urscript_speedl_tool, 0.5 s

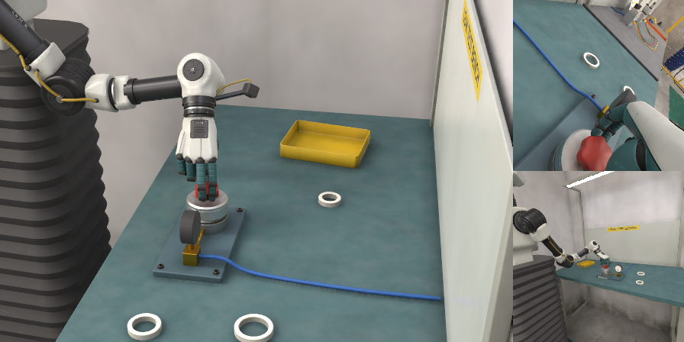R -96 731 1275, 0 100 1, 2 1 -100, 41, tips 15 19 124, 24 75 125, 6 76 125, -10 40 59, -21 40 53. Base. Camera 1679, 0 48 88, 100 0 0

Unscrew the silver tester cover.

speedl(in_tool([-0.002, 0.000, -0.003, 0.00, 0.00, -2.01]), a=5)
rq_move(185)
set_thumb([0.000, 0.000, 0.000])
set_index([0.000, 0.000, 0.000])
set_middle([-0.001, 0.001, 0.002])
set_ring([-0.001, 0.003, -0.004])
set_little([-0.001, 0.001, -0.004])
set_base([0.000, 0.000, 0.000])
